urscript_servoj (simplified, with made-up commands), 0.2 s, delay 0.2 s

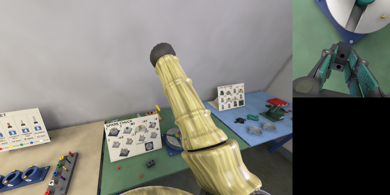R joints 118 5 -45 112 72 -39 -33, 540 -604 133, 0 0 -100, 90 44 0, 26. Torso joints 787. Base. Camera 131 -38 833, 76 -33 -57, -40 -92 0
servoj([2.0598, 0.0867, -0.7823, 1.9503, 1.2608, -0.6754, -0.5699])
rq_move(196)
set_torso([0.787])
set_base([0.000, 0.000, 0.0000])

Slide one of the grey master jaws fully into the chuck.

servoj([2.0400, 0.0863, -0.7540, 1.9693, 1.3110, -0.6413, -0.5152])
rq_move(254)
set_base([0.000, 0.000, -0.0007])
